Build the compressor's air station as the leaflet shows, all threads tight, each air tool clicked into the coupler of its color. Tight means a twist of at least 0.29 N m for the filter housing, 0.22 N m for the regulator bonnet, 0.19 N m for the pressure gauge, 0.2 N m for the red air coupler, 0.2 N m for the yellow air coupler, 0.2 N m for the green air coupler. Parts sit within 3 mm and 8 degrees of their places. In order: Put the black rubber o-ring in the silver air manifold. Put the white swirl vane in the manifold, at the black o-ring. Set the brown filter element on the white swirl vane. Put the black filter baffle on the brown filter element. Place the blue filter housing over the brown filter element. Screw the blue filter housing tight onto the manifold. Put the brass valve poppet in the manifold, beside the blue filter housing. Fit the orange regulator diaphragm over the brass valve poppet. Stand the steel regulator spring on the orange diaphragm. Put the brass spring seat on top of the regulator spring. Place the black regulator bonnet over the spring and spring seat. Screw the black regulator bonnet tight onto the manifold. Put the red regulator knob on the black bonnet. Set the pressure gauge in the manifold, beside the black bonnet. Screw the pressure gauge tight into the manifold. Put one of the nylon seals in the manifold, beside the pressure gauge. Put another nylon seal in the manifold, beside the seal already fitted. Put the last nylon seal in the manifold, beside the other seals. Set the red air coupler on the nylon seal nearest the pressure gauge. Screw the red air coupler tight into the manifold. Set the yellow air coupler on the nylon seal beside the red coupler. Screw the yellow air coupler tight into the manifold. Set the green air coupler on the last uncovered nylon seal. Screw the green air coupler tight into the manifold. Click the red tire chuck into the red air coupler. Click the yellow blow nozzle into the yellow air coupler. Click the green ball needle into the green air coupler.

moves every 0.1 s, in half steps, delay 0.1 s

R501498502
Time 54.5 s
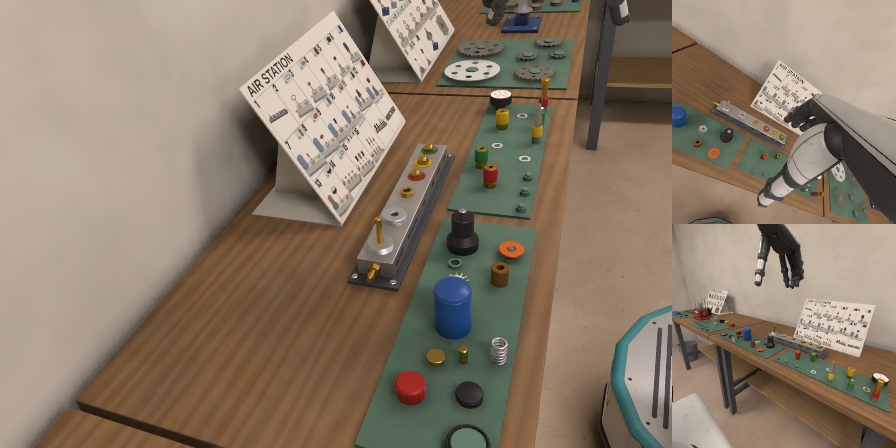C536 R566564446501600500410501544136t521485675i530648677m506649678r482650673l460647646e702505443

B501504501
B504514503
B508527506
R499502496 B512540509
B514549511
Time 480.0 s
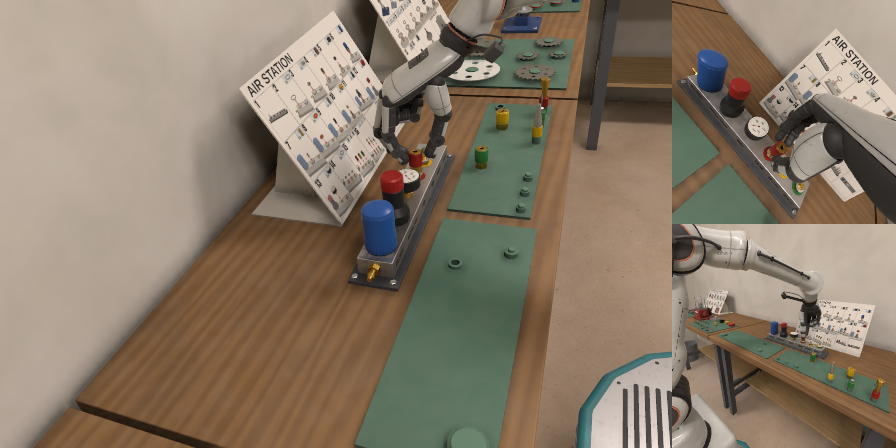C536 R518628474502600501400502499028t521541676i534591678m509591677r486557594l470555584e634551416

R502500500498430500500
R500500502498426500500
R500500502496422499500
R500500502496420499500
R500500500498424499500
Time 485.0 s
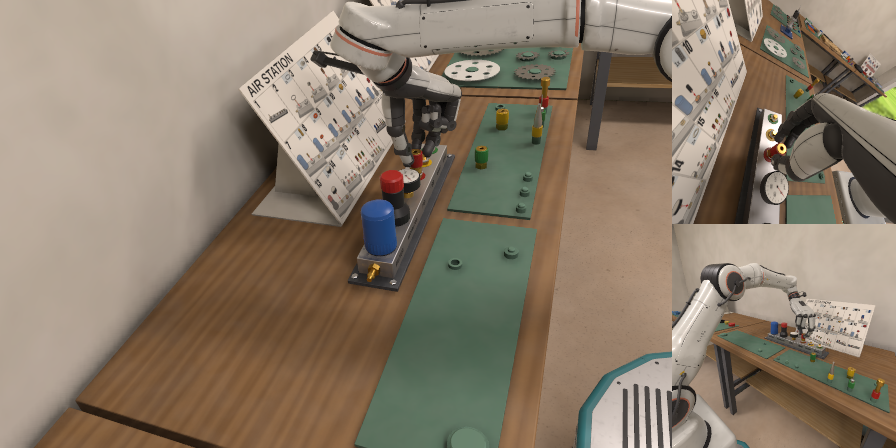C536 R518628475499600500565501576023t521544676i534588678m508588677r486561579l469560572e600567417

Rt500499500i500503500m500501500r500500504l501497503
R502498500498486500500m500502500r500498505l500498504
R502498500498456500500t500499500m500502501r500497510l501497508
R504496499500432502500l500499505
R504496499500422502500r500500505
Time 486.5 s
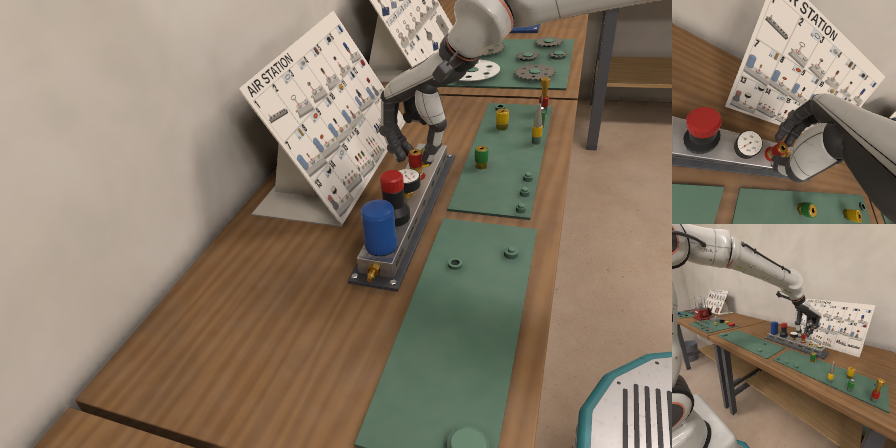C536 R518628474502600499420502559028t521542676i534592678m508591678r486558594l469555584e638550410

R502498501499448502500
R502498501497448503500
R502498501497448503500
R502498501499446502500
R500498500499444502500
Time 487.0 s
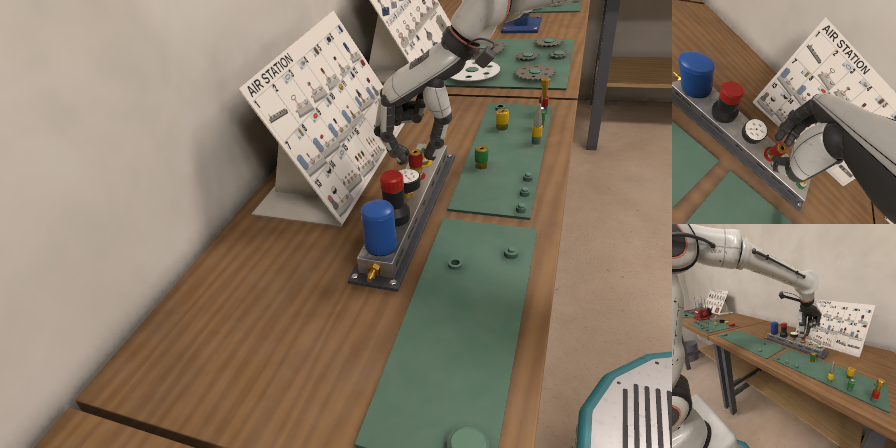C536 R518628474502600500401502514028t521542676i534592678m508591678r486558594l469555584e636551414

R500498500496440501500
R502498501496434501500
R502500501498426500500
R500500500498422500500
R500500500498422499500
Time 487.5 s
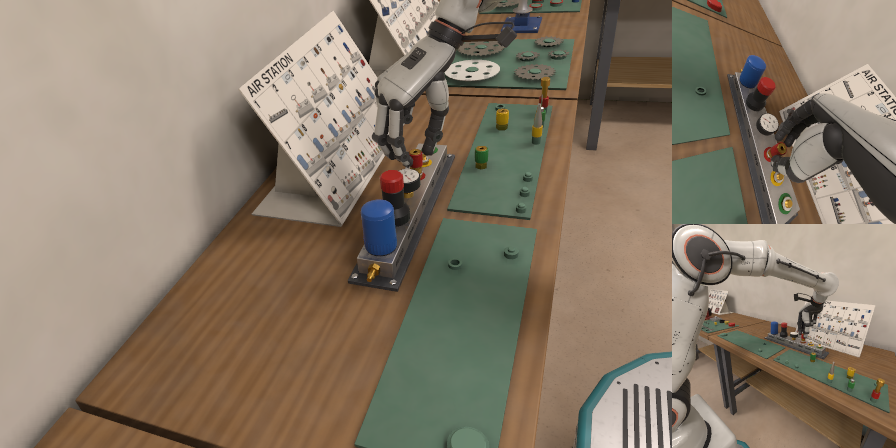C536 R518628473500600502412501453028t521542676i534592678m508591678r486558594l469555584e625556425

R500498502497422497500
R500498500497428497500
R500500498495436497500
R501500498497440497500
R502502500499452496500t500504500i500494500m500495500
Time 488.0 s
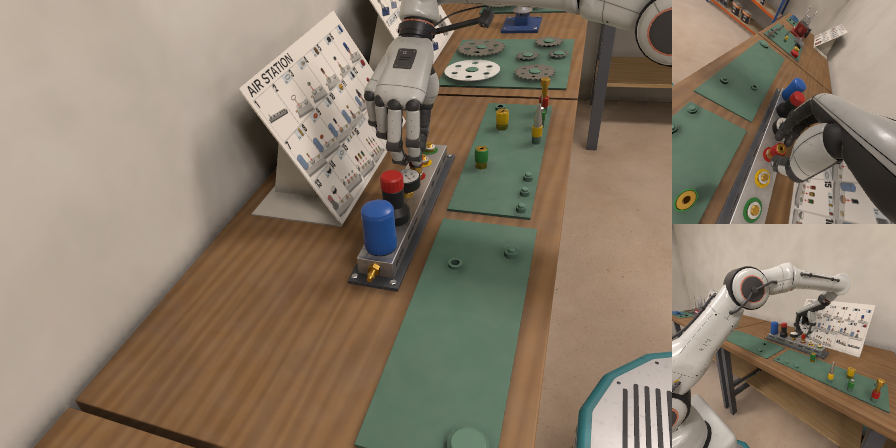C536 R519627474499600501460501409028t521542676i534592678m508591678r486558594l469555584e608570439

R500500498499474496500
R501500498497492497500i500494500m500495500
R501500498497496497500t500503501i500496500m500496500
Rt500503499i499498499m500498499
R501500498500498498500t501510497i499495498m500496498r500500497l501501497
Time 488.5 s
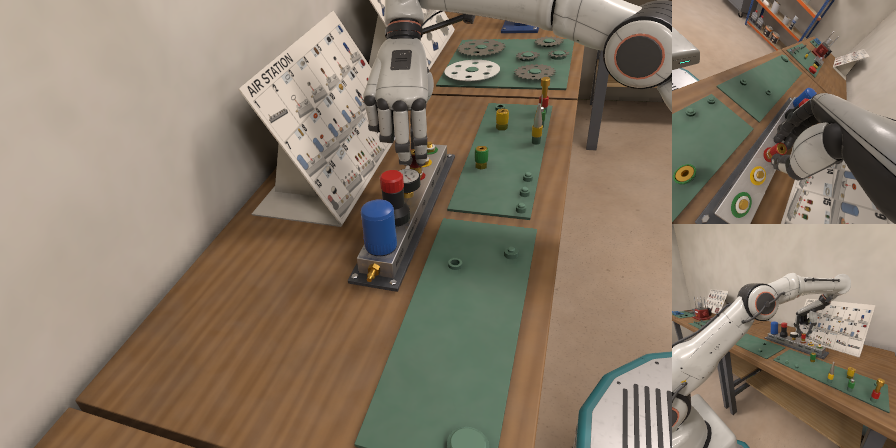C536 R519627474500600501477501403019t521545677i534585679m508585678r486558594l469555584e600579444

R504500499500508500500t502517494i498492497m500494496r500500496l501501496
R502498500500532500500t502516495i499493498m500494497r500500496
R501498498500550500500t502518494i498492497m500493497r500500496l501501496
R501498498500556502500t503521493i498490496m500490496r500500496
R503496497501564504500t503522493r500500496l501501497
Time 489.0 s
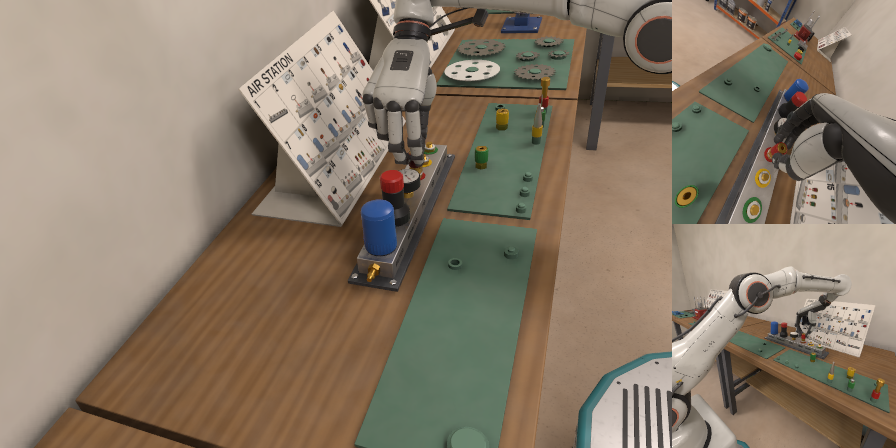C536 R519628474502600500454501411016t521547676i533584677m509585677r486558588l470557579e605573441

R503496497503576503500i498490497r499501496l500501497
R503496497502582501500t503523492r499501496l500501497
R503496497501582504500
R503496497503580503500t504522493r500501497l500501497
R501496498503576503500
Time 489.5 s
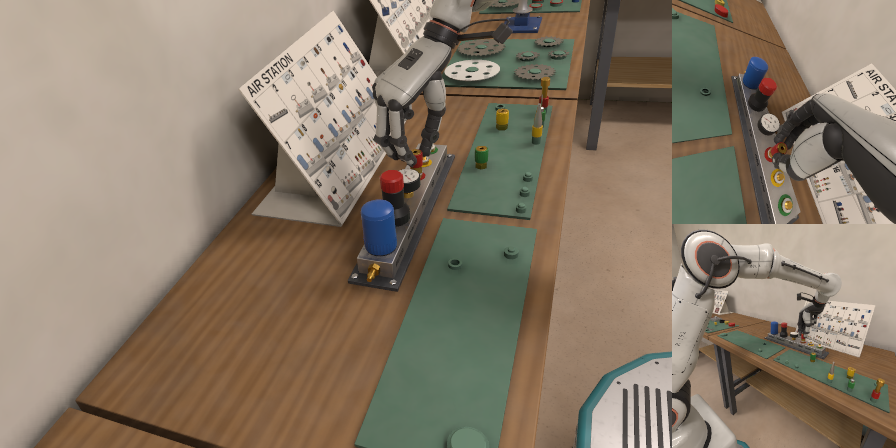C536 R518628474503600499407502463016t521548676i534584678m509585677r486558583l470558575e623557427

R501496498503566503500t503520493m499491496r500502498l500501498
R503496497503558503500
R501496498504556501500t503520494i498491497r499502498
R501498498504554501500
R501498498502552501500
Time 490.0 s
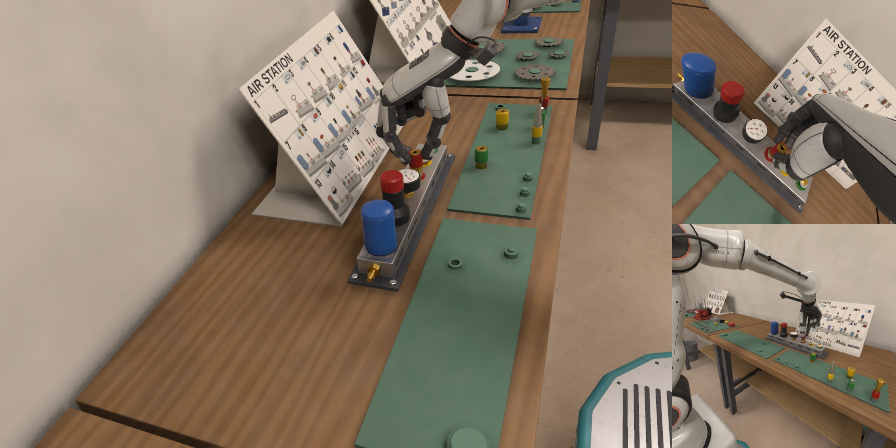C536 R518628474502600498402502521016t521547676i533584678m508584677r486561580l469559572e635551415

R501498498502552500500
R501498498502550500500
R501498498502552500500t503518494m500492497
R501498498502554500500
R500498498502556500500
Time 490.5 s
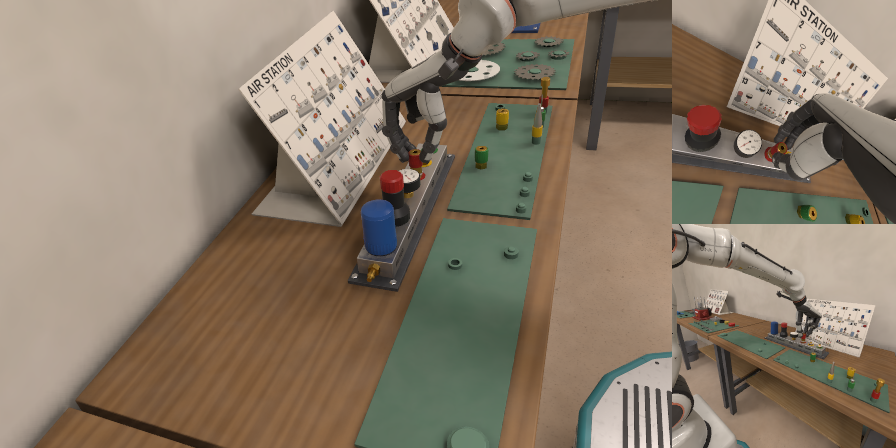C536 R518628474500600498424502565016t521548676i533585678m508585677r485561579l469559572e638550410

R500498498501556498500
R500498498501566498500
R500498498501576498500
R500498498501584498500
R500498498501588498500
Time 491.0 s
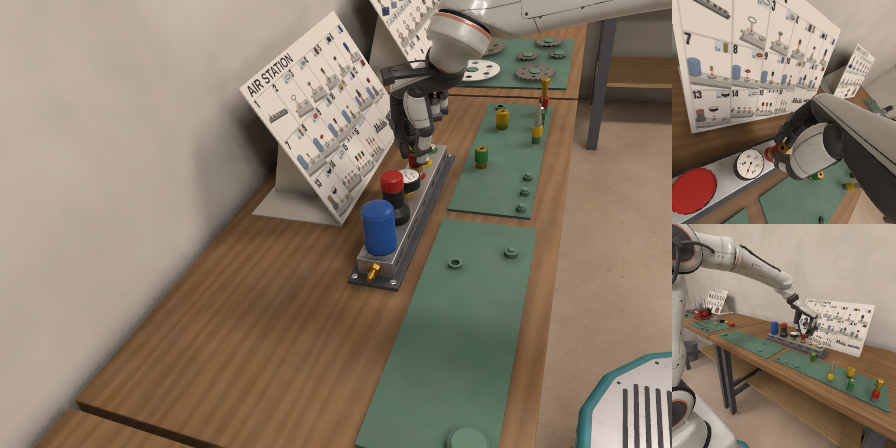C536 R518628474499600498476502597016t521548676i533585678m508585677r485561579l469559572e631551409

R500498500501588496500
R500498500499584496500
R500498500500580498500
R500498500500570498500t502514496i499493498m500494498
R500498500499546496500t500505499i500498499m500498499
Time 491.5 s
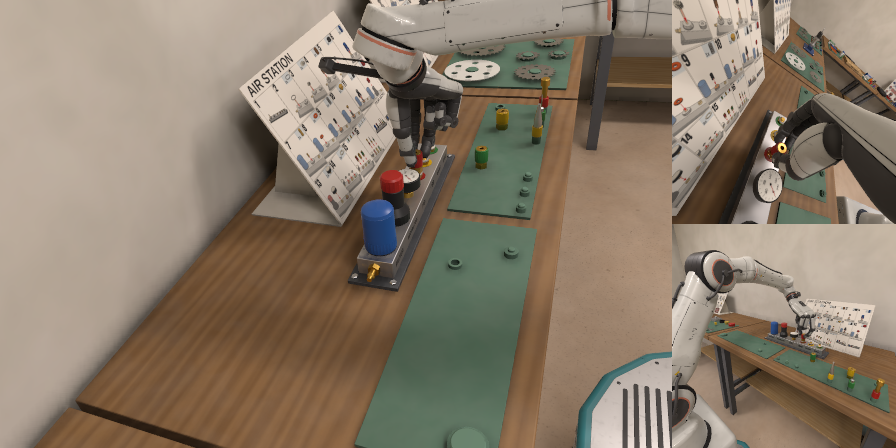C536 R518628474498600500552501586016t522548676i533585678m508585677r485561579l469559572e608561414

R502498500498518499500t500499500i500501500m500501500
R502500500498506499500t500499500
R502498500500500498500t501498500i499502500m500501500
R502500501500472500500t500498500i499502500m500502500
R502498500500440500500t500497500i500503500m500503500
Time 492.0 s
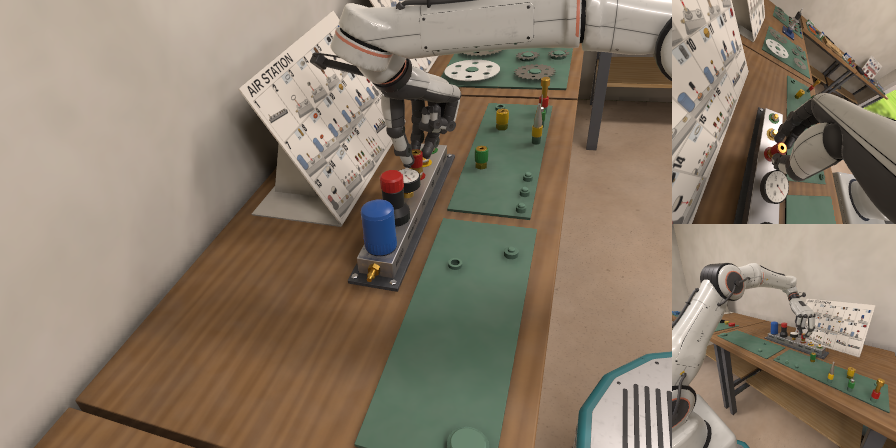C536 R518628475500600500561501579021t521545676i533587678m508587678r485561579l469559572e601566416

R504496499500424500500
R504496499500416502500t500499500i500502500m500502500r500499502l500499502
R504496499499414504500m500502500
R504496499499410504500t500499500i500501500r500497508l501497507
R504496499499406504500r500498506l501498504
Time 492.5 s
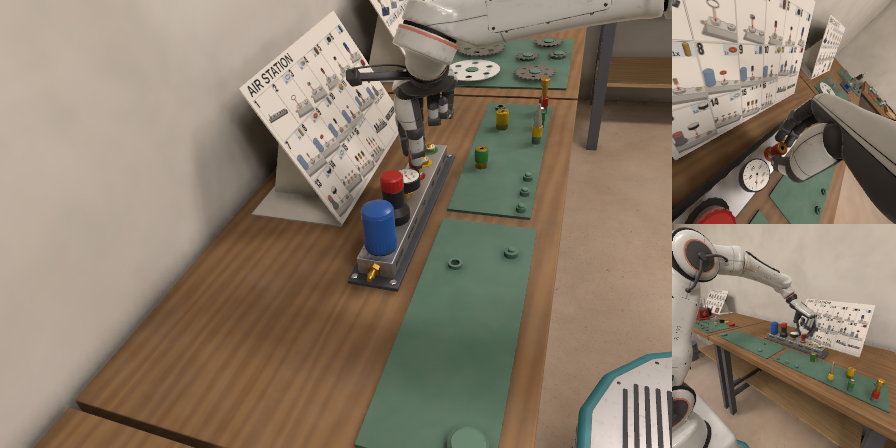C536 R518628474502600498491502600026t521543676i533590678m508591678r486560582l468558574e621554411

R504496499501416504500l501498508
R504494499501430506500r500500503
R504496499499438506500r500500503l501499505
R502496501499444504500r500500503
R503496503499448504500t500499501r500500503l501500502
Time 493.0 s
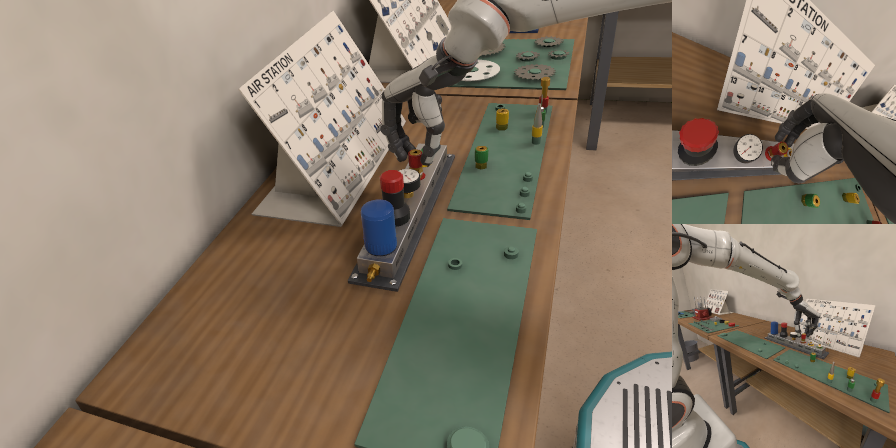C536 R518628473502600499428502570028t521542676i533591678m508591678r486558590l469555583e637550409

R503498503499448504500r500500503
R503498503499448502500
R502496501499450502500r500500502
R502498500499448502500
R500498502499446502500
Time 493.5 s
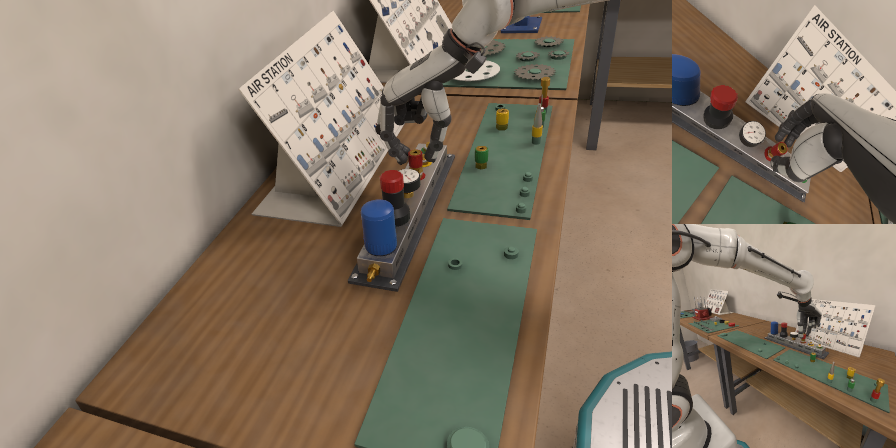C536 R518628473502600500404502528029t521541677i533591678m508591678r486558593l470555585e637550412

R500498502499444502500
R500498502497444503500
R500498500496438501500
R500498502498430499500
R502498501498424499500
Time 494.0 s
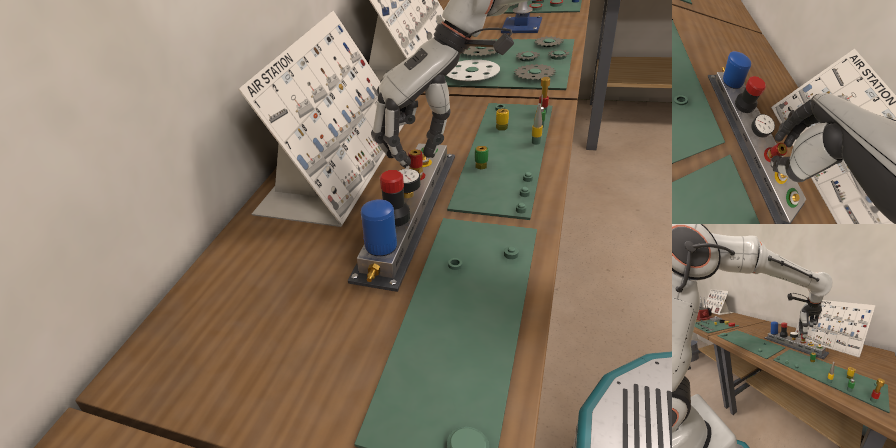C536 R518628473501600501404501472029t521541677i533591678m508591678r486558594l470555585e629553421

R502500500498420499500
R500500500496418499500
R500500502496424499500
R500500502497436497500
R502500500497440497500
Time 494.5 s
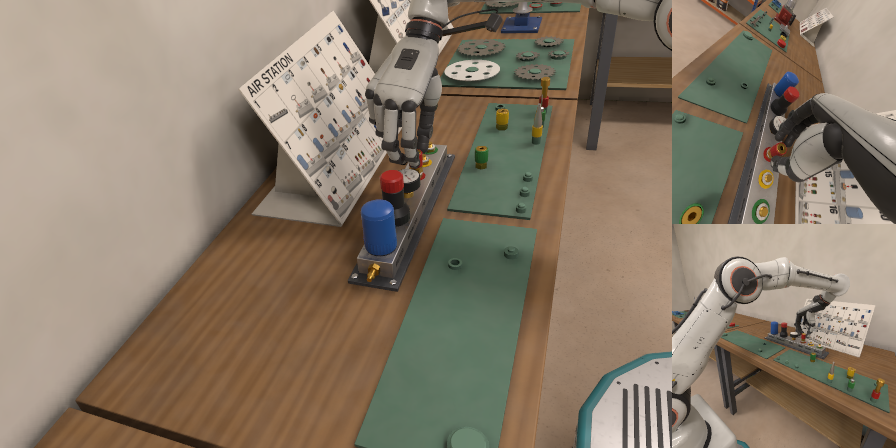C536 R519628474499600502447501415029t521541677i533591678m508591678r486558594l470555585e612566436

R500502498499448496500t500505500i500497500m501497500
R500502498499468496500t500506500i500495500m501496500
Rt500506500i500495500m500496500
R504500499499496496500t500502500i500495500m500495500
Rt501505498i500498499m500499499l500500499
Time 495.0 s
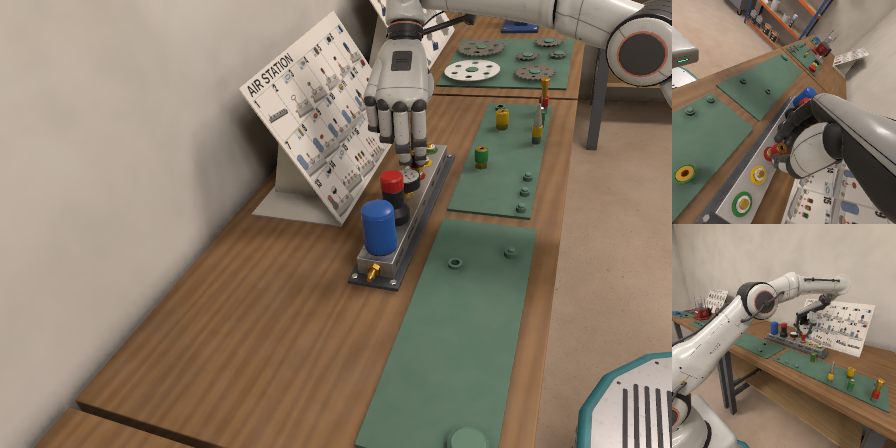C536 R519628474500600501476501403020t521546677i534587678m509587678r486558594l470555585e601578443

R501500498500496498500t502514496i499495498m500496498r500500496l500501497
Rt502517495i499494498m499495498l501500496
Rt502515496i499494498r500500496l501501496
Rt502517495i499493498m500494498r500500496l501501496
Rt502519494i498492497m500493497r500500496
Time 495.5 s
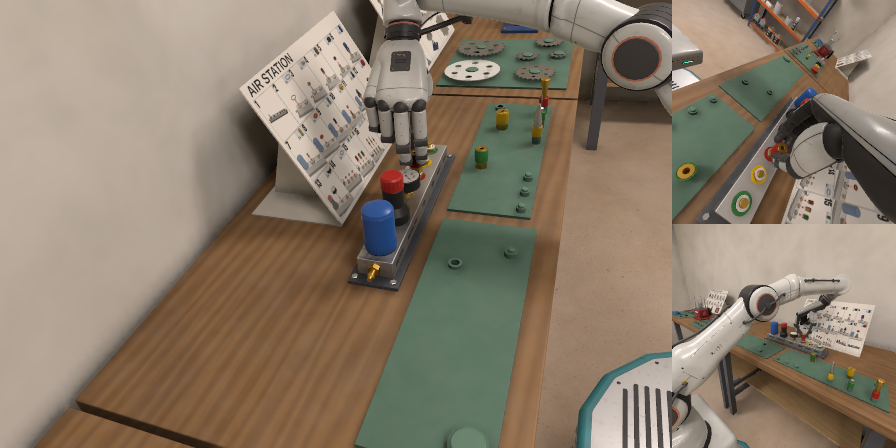C536 R519628474501600501479501402017t521547677i534585678m508586677r486557589l470556580e600579444

Rt502520493r500501496l501501497
R501498498500506500500t502520494i498491498m500492497r500501496l500501497
R501498498500526500500r500501496l500501497
R501498498500548502500t502520494i499491497r500501496l500501497
R501498498500558502500
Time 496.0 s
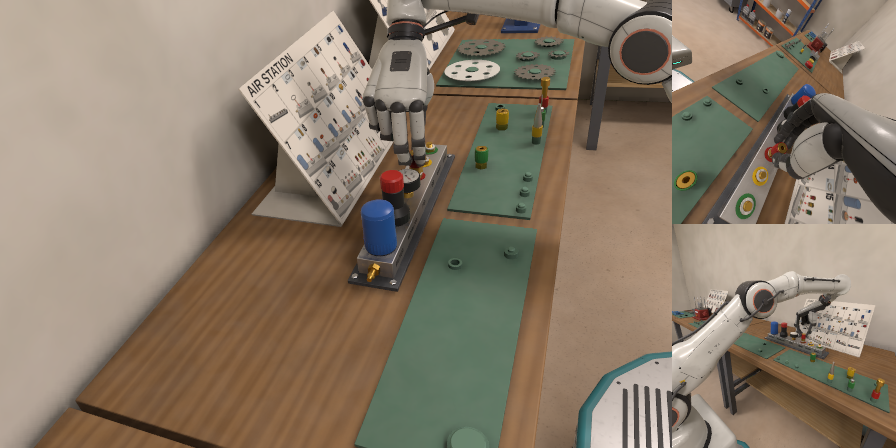C536 R519628474502600501466501406016t521548676i533585678m509585677r486558583l469558575e602577443

R501498498500564502500t502518494i499493497m499493497r499501497l500501498
R501498498501574504500t503517495m499494497r499502498l500501498
R503498497501582504500
R501496498503580503500t503518495m500494498r500502499
R501496498503580503500t503519495m500493498
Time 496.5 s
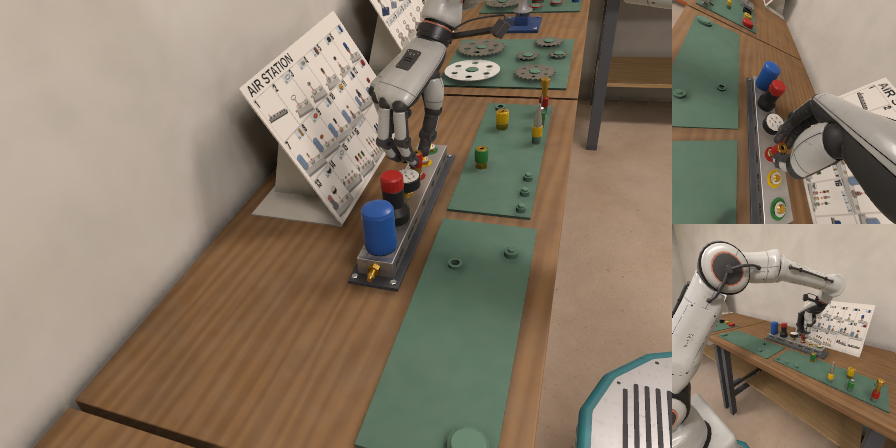C536 R518628474503600499415502447016t520548676i534585677m508586677r485560580l469560572e619560431

R501496498503576505500
R501498498503568503500
R501498496503560503500
R500498498503556503500t503516495i498493498
R501498498502554501500m500494497
